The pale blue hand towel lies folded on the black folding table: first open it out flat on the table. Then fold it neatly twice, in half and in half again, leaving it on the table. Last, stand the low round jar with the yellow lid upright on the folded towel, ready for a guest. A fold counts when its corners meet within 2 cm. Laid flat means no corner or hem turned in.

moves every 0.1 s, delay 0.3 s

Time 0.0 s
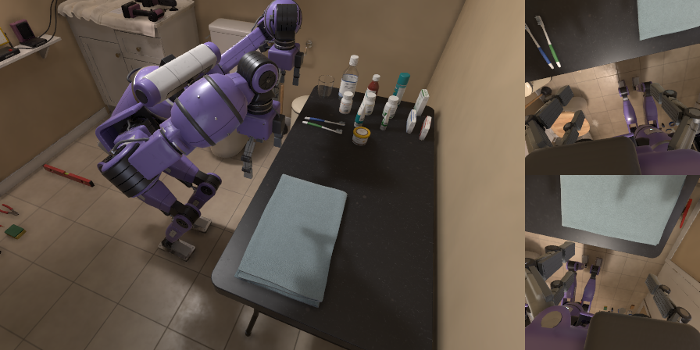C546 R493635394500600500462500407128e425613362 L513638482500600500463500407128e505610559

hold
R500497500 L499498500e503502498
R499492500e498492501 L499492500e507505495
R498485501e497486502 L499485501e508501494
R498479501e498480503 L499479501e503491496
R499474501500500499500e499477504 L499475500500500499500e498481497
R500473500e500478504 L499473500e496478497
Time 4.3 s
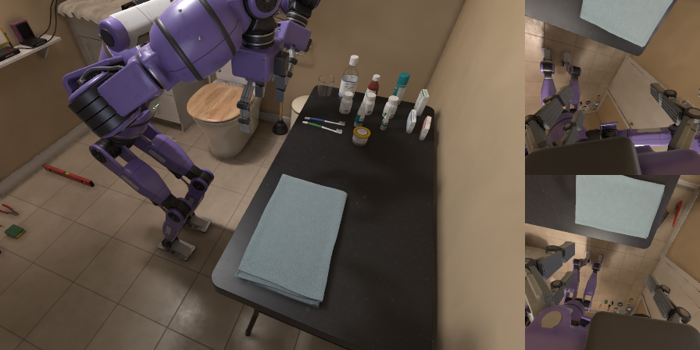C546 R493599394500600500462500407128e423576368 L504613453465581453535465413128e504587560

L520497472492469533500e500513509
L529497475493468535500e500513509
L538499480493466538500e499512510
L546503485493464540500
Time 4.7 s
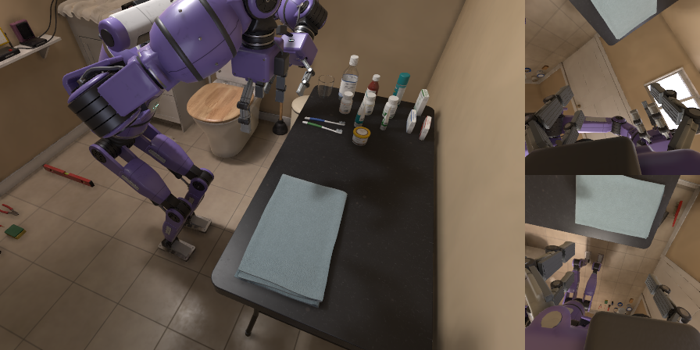C546 R493599394500600500462500407128e423576368 L508612440460556427581483443128e504591563

L555509492493463541500
L562515500492463542500
L565519508491462543500
L561516513489463544500
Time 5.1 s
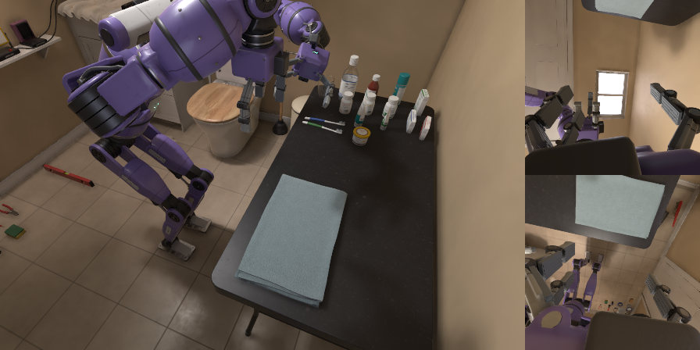C546 R493599394500600500462500407128e423576368 L526612431480529406593535491128e504596566

L545504511488469539500
L525491505489478532500
L509480499490485526500
L500479496492489523500e498484496
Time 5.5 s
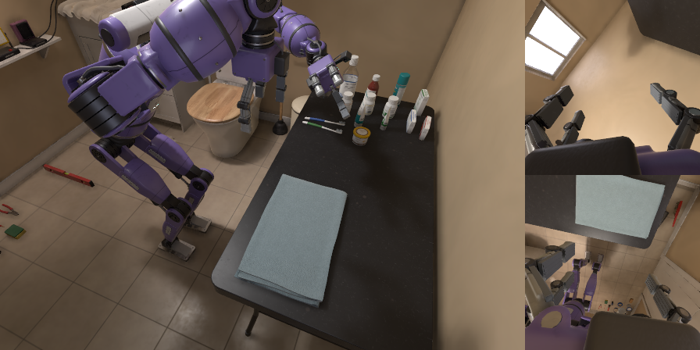C546 R493599394500600500462500407128e423576368 L553619435520515403546586523128e503601570

L497482496494491522500e498485496
L494486496495491524500e497484497
L492491496497491525500e498485495
L493500495498491527500
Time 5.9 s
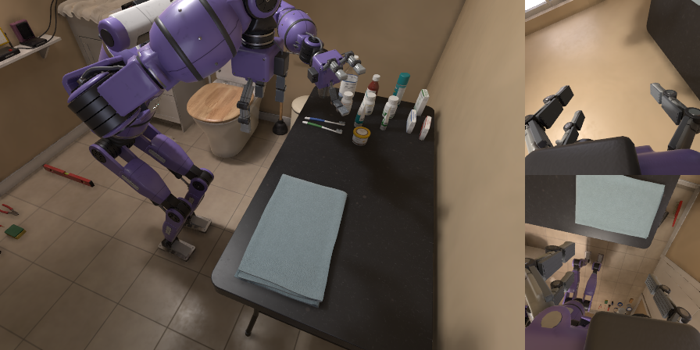C546 R493599394500600500462500407128e423576368 L557612435536513407505599515128e502597569

L497508493499489532500
L502519491500485537500
L506526490500481541500e505483472
L507532492501476544500e504480468
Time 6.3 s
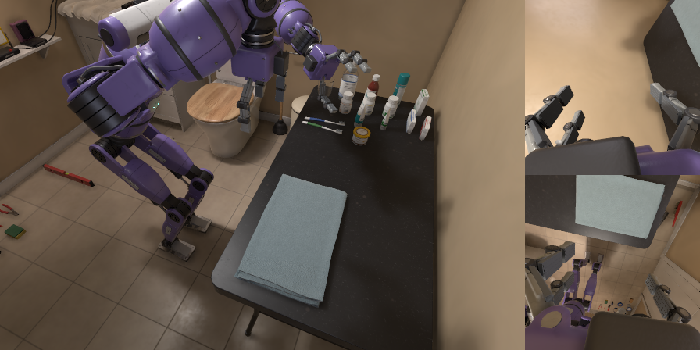C546 R493599394500600500462500407128e423576368 L554609433541524412462592508128e501590567

R500500500 L507531499504471544500e503481467
L507529509506469540500e503486470
L508523520508470533500e502493480
L510518529509473525500e503500487
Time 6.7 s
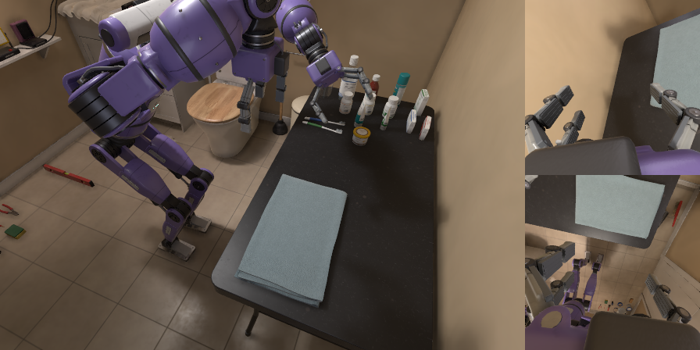C546 R493599394500600500462500407128e423576368 L557622429543553427414550486128e503583556

L510514535509476519500e503504494
L509511537510479516500e503506497
L506508537510481515500e503507498
L503506535509482514500e503507499
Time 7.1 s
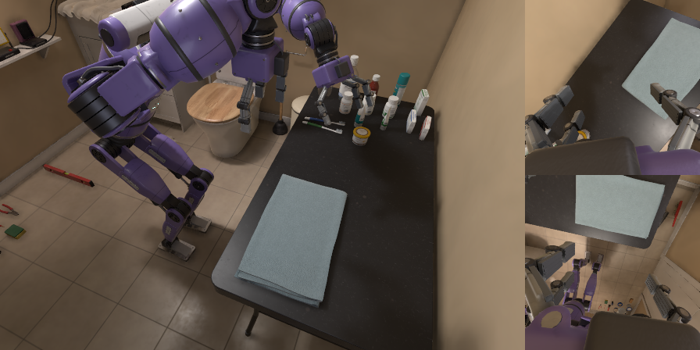C546 R493599394500600500462500407128e423576368 L560631439538579453414511449128e505580547

L500505534508484513500e504508499
L498504532508485513500e503507499
L496503530508487512500e502505499
L495502527508488510500e502505499
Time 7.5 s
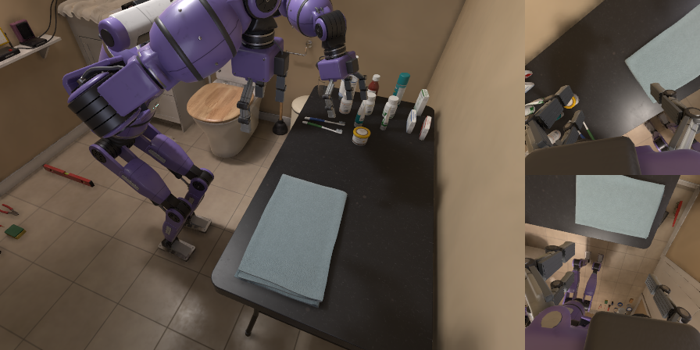C546 R493599394500600500462500407128e423576368 L562635455528592474432500427128e506582546

L494501524507489509500e502506500
L494500521506491509500e502505499
L495499519505493508500e502504499
L495500516505494507500e501503499
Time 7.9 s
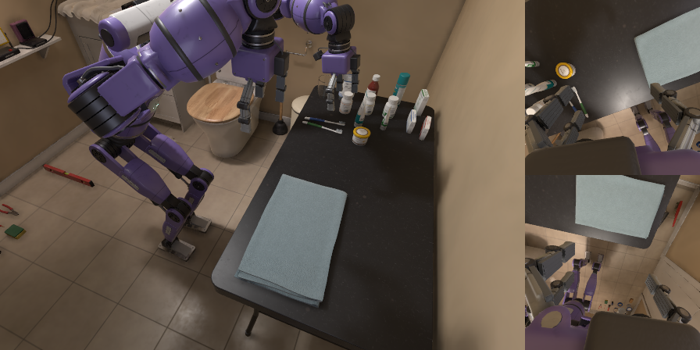C546 R493599394500600500462500407128e423576368 L559636468515598489449498414128e507585546

L496499513504495505500e501502499
L497499510503496504500e501503500
L497499507502497503500e501503500
L498500505502498502500
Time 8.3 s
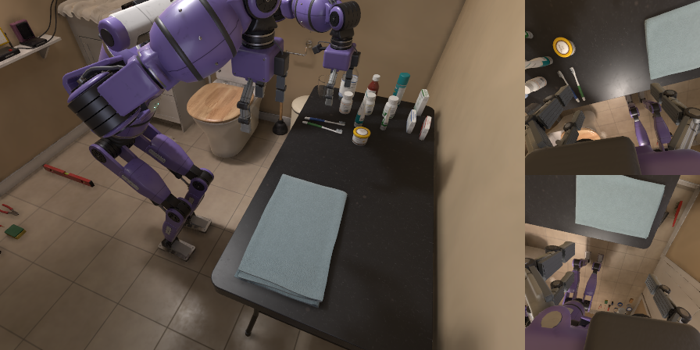C546 R493599394500600500462500407128e423576368 L557635475504600497459499409128e507587546

hold
hold
R499502497500501500460 L502502502500500500460
R494511483500504500460 L516511511498500497500
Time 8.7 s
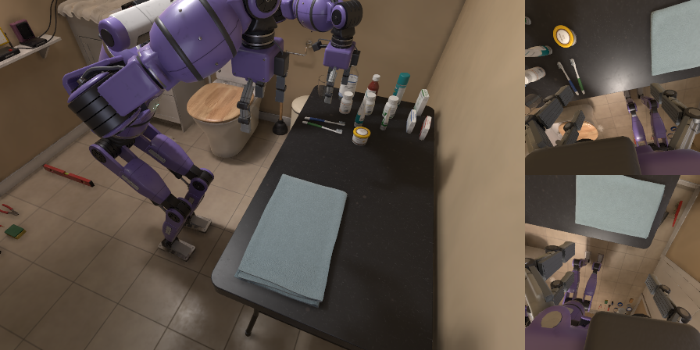C546 R493599394500600500462500407128e423576368 L556635478500600500463500407128e508588546

R488521467500507500460 L531521521497500493500
R486525460500509500500 L536527525497500492500
R485525459500510500460 L535529524497500492500
R485525459500511500460e472512487 L534531522497500492500
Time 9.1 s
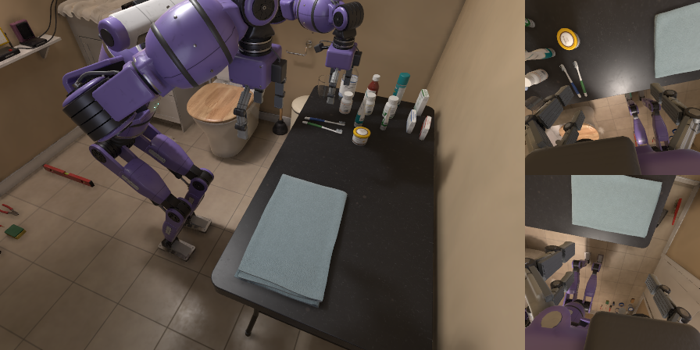C546 R491603389500600500458500409127e421577366 L560638482503600498463500407128e508589548

R485525460500512500460e473508490 L534533521497500493500
R484525460500512500460 L533536519498500495500
R484525460499512500473 L532538517499500496500e503515499
R485525460499513500500 L530540514499500497500
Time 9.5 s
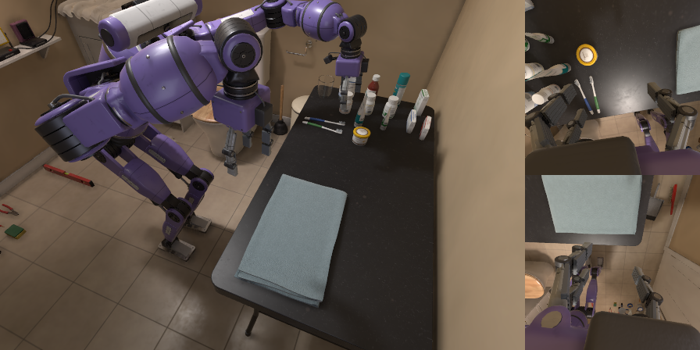C546 R485614371500600500444500417075e409584359 L576651492514599494462500407113e508596555

R484525460500514500500 L528541512
R484525460500514500500 L526544510
R484525461500515500500 L523542506
R483526461499515500500 L514527503
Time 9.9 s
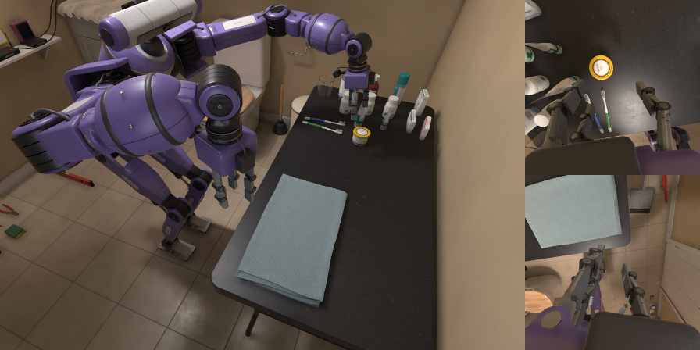C546 R478625353500600500429500430039e398588356 L589669499518598492462499407088e510603554

R482525461499516500500
R479524464500516500500
R477523466500517500500
R475523468499517500500 L500501500
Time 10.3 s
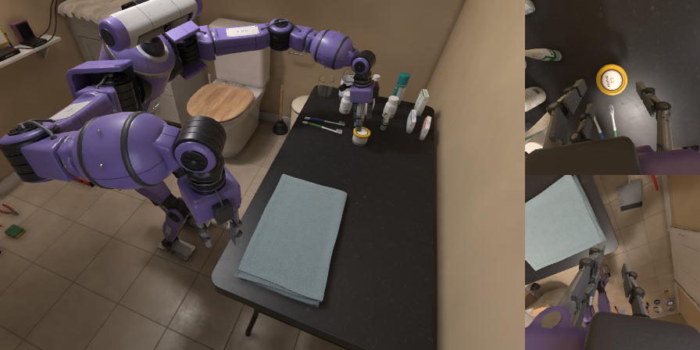C546 R470637335500600500415500448039e391592354 L597683502518598492462499407088e512613547

R474522471499517500500
R473521474499517499500
R473519475500517499500
R473519476500517500500
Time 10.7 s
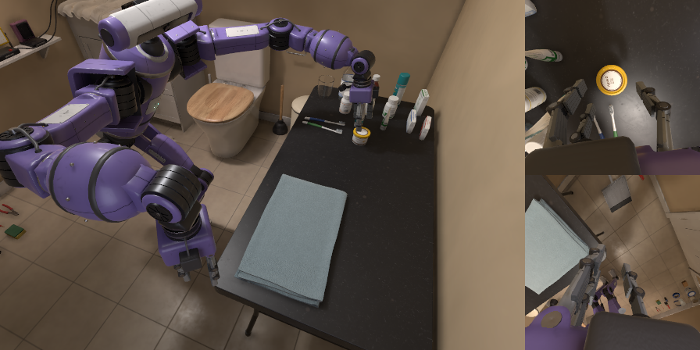C546 R460647320499600500404500472039e384595353 L597683502519598492462500407088e512613548

R476518478500516500500
R485510487499509500500
hold
R501499501500500500500
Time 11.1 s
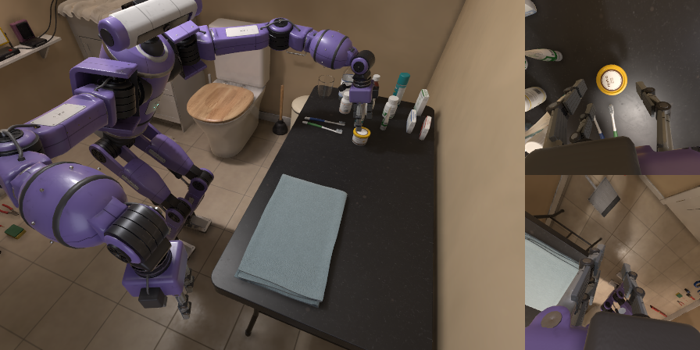C546 R448656309500600500400500498039e377596353 L597683502519598492462500407088e512613548

hold
hold
R500500500
R500500500
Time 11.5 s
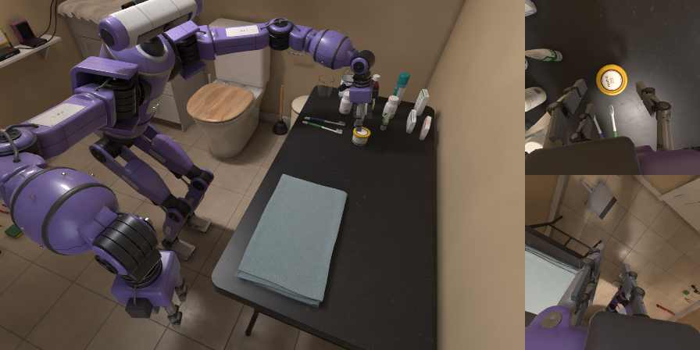C546 R446658307500600500400500504039e375596354 L597683502519598492462500407088e512613548

L503508499
L508523496500500499500
L510531494
L509529495e503515482
L506524497
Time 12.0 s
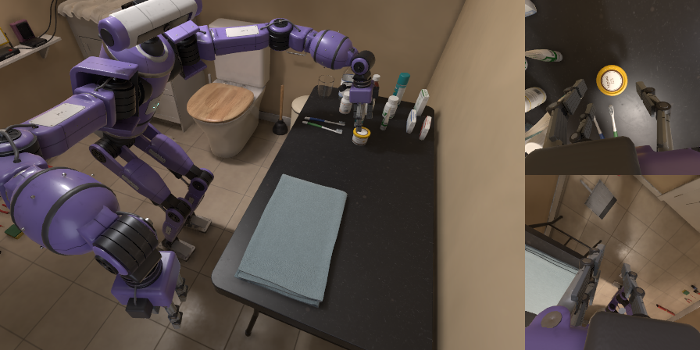C546 R445658307500600500400500503039e375596354 L597684502519598492462500407088e513614547

L505518498
L503512500
hold
L500500500
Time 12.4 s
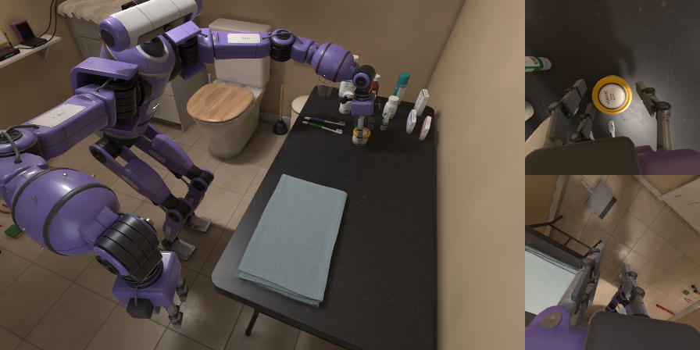C546 R446658307500600500400500503039e375596354 L601696500519598492462500407088e514621539

L500499500
L500500500500500500467
hold
hold
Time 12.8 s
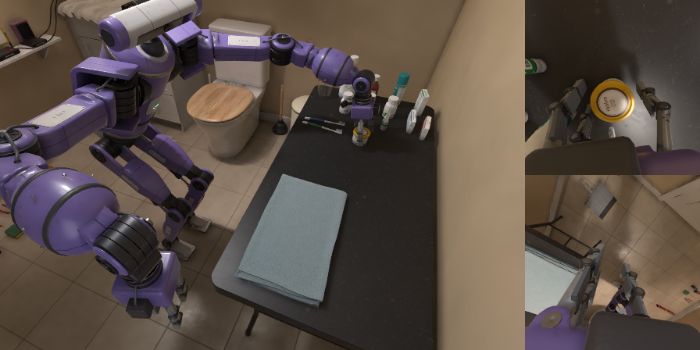C546 R446658307500600500400500503039e375596354 L602700499519598492462500407088e514624538

hold
hold
hold
hold
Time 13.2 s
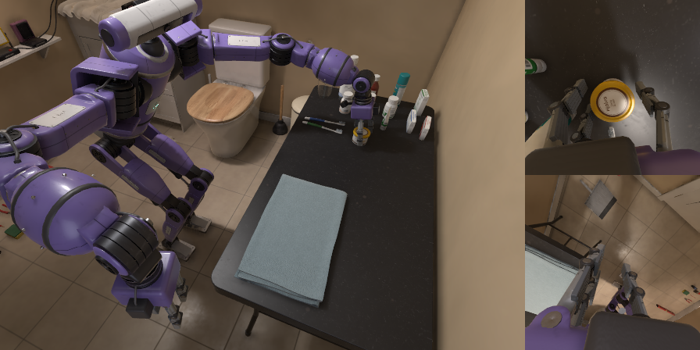C546 R446658307500600500400500503039e375596354 L602700499519598492462500407080e514624538

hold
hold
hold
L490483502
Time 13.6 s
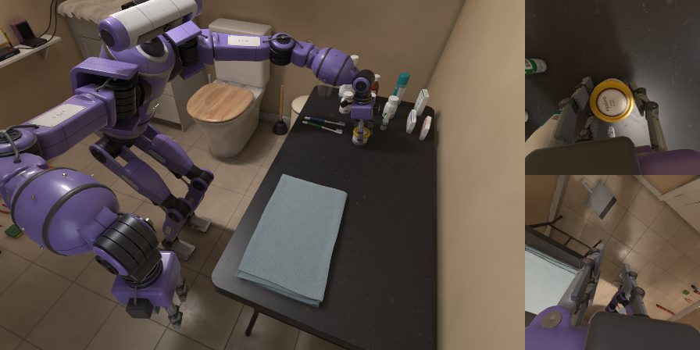C546 R446658307500600500400500503039e375596354 L602700499519598492462500407064e514624538

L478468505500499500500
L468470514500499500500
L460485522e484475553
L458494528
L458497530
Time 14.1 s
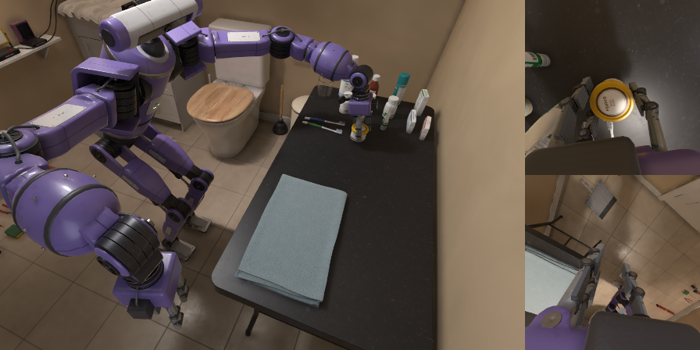C546 R446658307500600500400500503039e375596354 L597693500520598493463501407066e513618547

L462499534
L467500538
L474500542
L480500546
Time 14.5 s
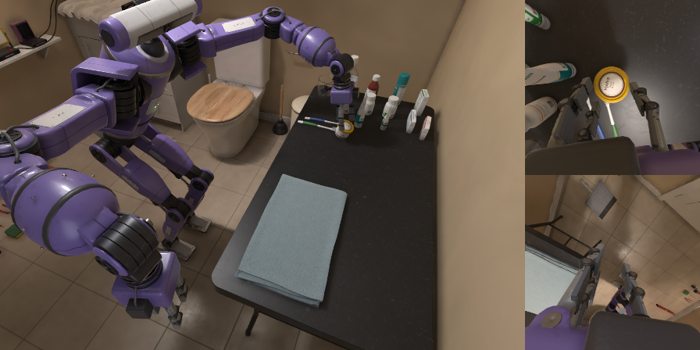C546 R446658307500600500400500503039e375597353 L580688512521598493463501407066e504609570

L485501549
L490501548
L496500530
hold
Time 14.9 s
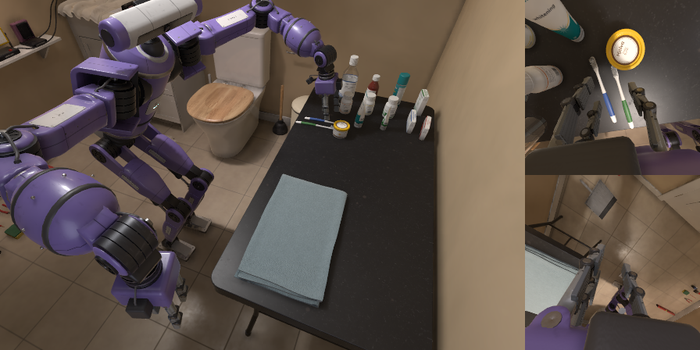C546 R446658307500600500400500503039e375596354 L568688530520598493463501407056e493605587

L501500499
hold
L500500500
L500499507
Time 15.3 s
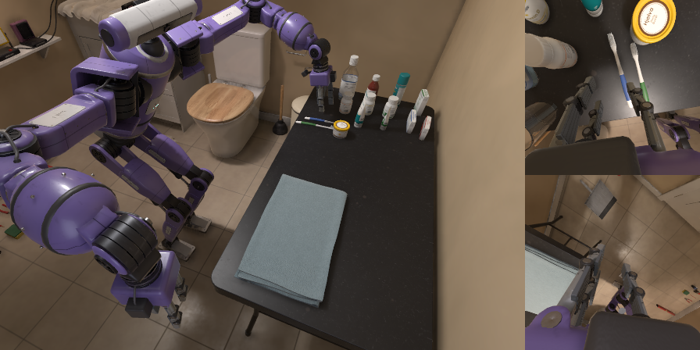C546 R445658307500600500400500503039e375596354 L565688543520598492463500407055e486603593

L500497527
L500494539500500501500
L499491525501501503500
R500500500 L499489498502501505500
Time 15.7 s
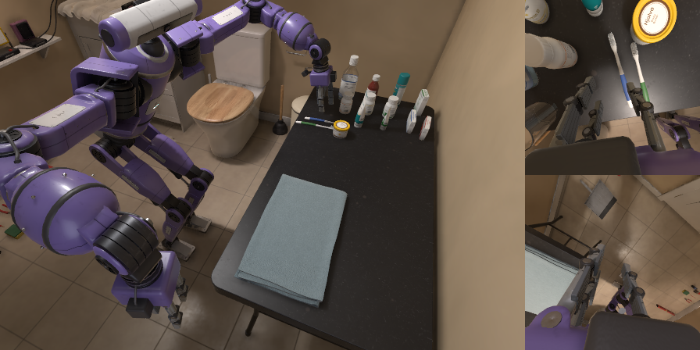C546 R446658307500600500400500503039e375596354 L565688544519598493463500407055e486603594

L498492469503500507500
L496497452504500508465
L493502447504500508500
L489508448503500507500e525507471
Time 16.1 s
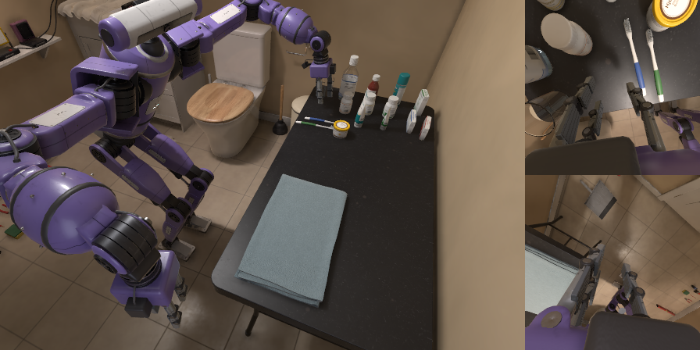C546 R445658307500600500400500504039e375596354 L565684553515599493462500407055e483602596

L487514450502500505500e522506472
R500500500 L488522454501500504500e519510475
L489534465e516514478
L492537478
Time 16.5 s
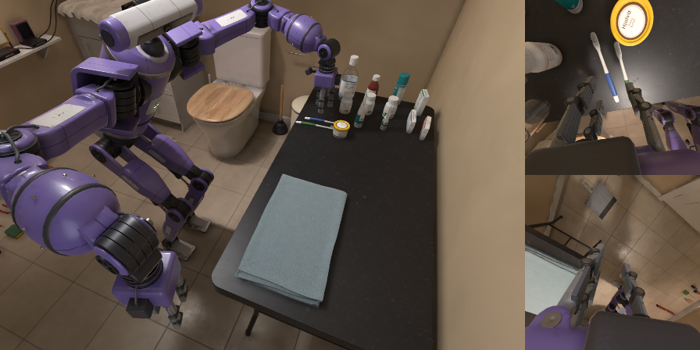C546 R446658307500600500400500503039e375596354 L562685532504600499462500407046e495606584

L496522489
hold
L500499500500500500500
L500500501
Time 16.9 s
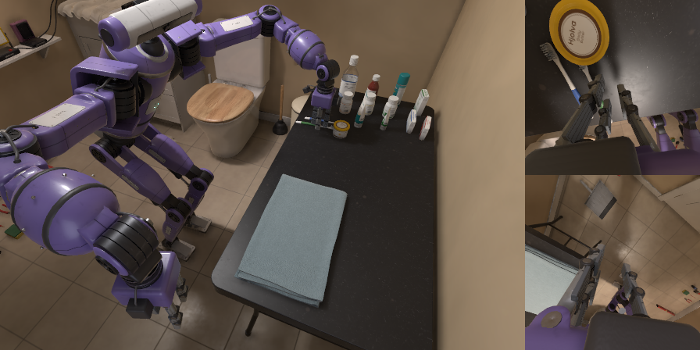C546 R446658307500600500400500503039e375596354 L557698516500600500462500407020e502611574

hold
hold
L501482501500500500540
L504464500500500500540
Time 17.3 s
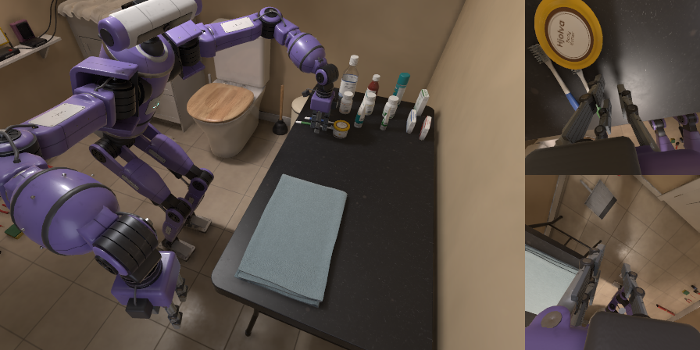C546 R446658307500600500400500503039e375596354 L557700515500600500462500407020e503612574

L513460498500500499540
L521468498500500500540
L531480496500500501540
L538492495500500500540e516503470
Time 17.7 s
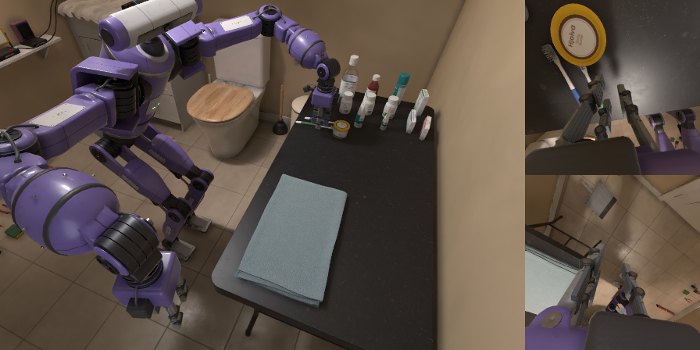C546 R446658307500600500400500503039e375596354 L558692515500600500462500407020e502609575

L540501493500500500538
L538505493
L524505496
L508503499
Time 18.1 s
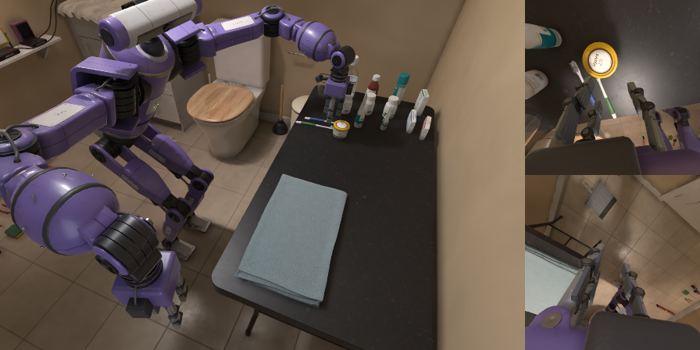C546 R446658307500600500400500503039e375596354 L571682514499600500462499407060e506609566

hold
hold
hold
hold
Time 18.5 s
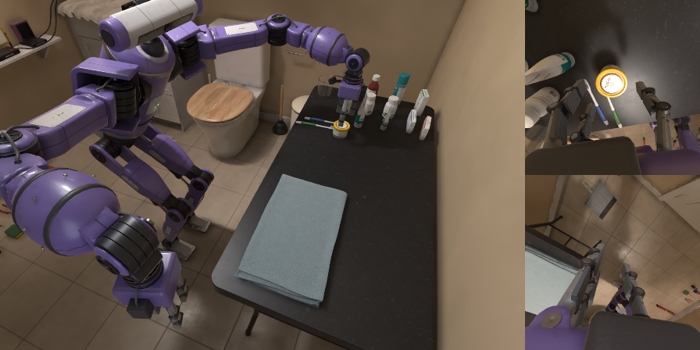C546 R446658307500600500400500503039e375596354 L581684512499600500462499407088e510612556

hold
hold
L502518500500500499500
L504534499
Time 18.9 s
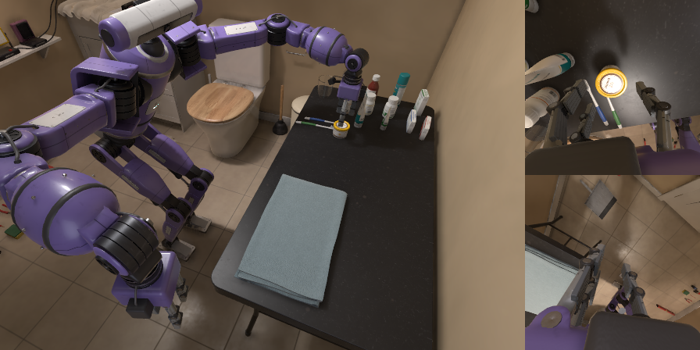C546 R446658307500600500400500503039e375596354 L581684512500600500462500407088e510612556

L503534499
L502522500
L500511500
L499503500
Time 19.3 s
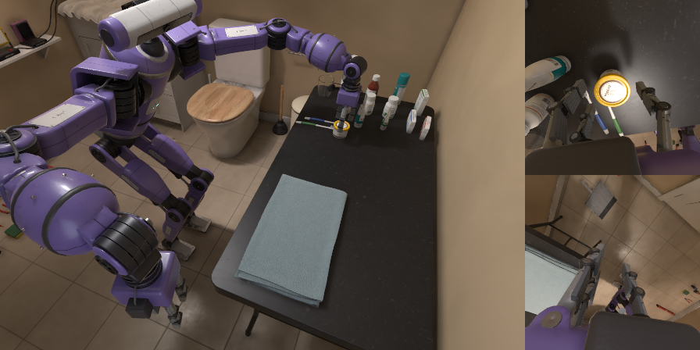C546 R446658307500600500400500503039e375596354 L582693512500600500462500407088e511616555

hold
L500500500500500500462
hold
hold
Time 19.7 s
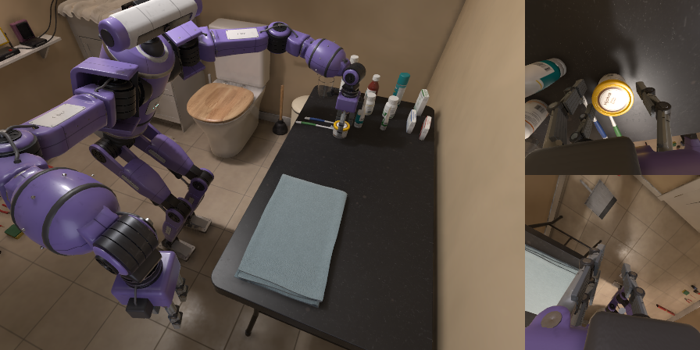C546 R446658307500600500400500503039e375596354 L582698512501600500462500407088e511619554

hold
hold
hold
hold
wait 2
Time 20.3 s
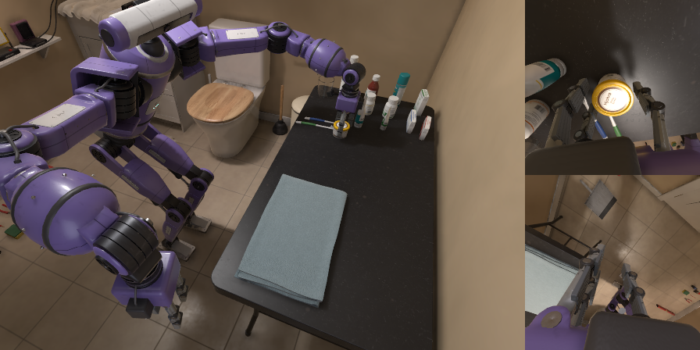C546 R446658307500600500400500503039e375596354 L582698512501600500462500407069e511619554

hold
L495481504e498485508
L489464510501500501500
L481467523
L476483536
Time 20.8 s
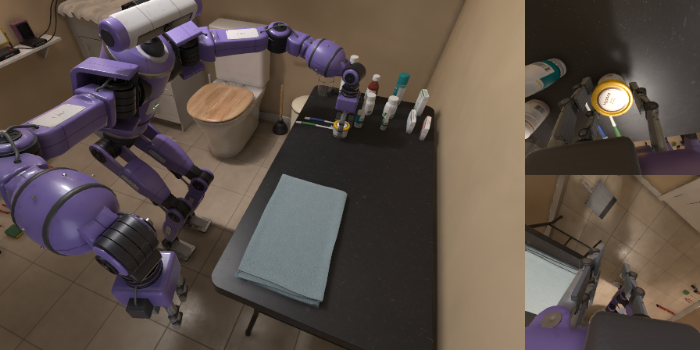C546 R446658307500600500400500503039e375596354 L582697512500600500462500407065e511619554

L477494544
L479498546
L482500547
L487501547
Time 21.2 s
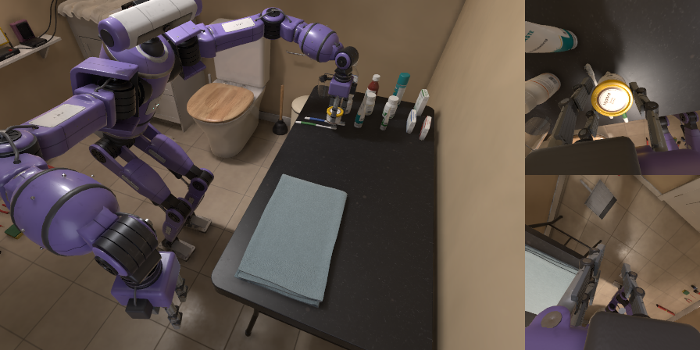C546 R446658307500600500400500503039e375596353 L573686524501600501462501407065e506610568

L493505548
L499509547500500500500e487496516
L502516538
L503521526
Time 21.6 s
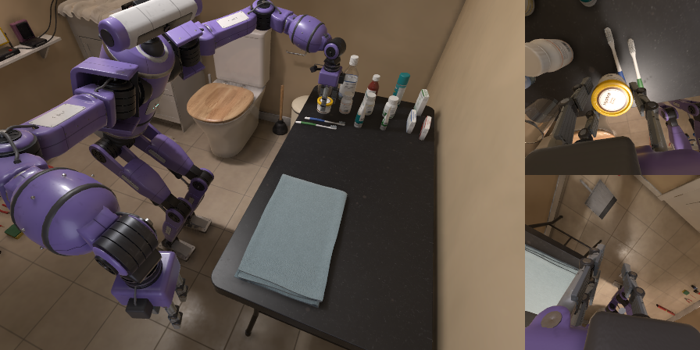C546 R446658307500600500400500503039e375596354 L566686544500600500462500407065e496607584

L502520513
L501515504
L500507500
L500502500500500500525
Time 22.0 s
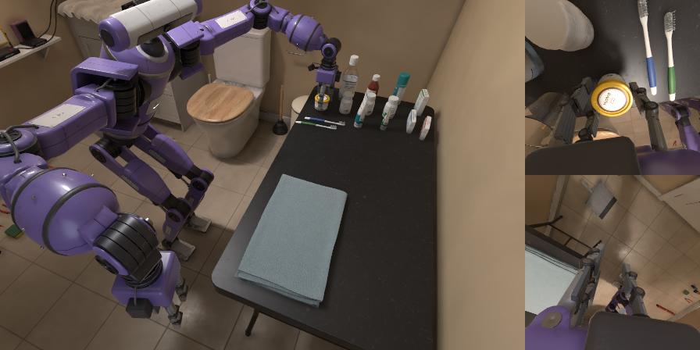C546 R446658307500600500400500503039e375597354 L567694559500600500462500407065e492608588

hold
hold
hold
hold
